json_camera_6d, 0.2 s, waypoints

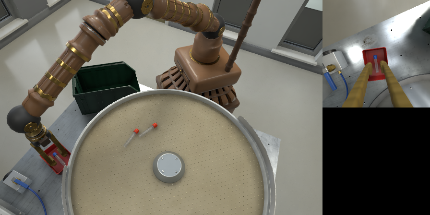R -472 223 968, -6 58 81, 64 -61 47, 33. Camera 990, 6 -58 -81
{"arm": {"position": [-0.472, 0.223, 0.968], "rotation": [-0.768, -0.545, 0.336, 0.638, -0.606, 0.475], "gripper": 0.033}}

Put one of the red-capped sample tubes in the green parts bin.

{"arm": {"position": [-0.456, 0.159, 0.880], "rotation": [-0.768, -0.545, 0.337, 0.638, -0.607, 0.473], "gripper": 0.033}}
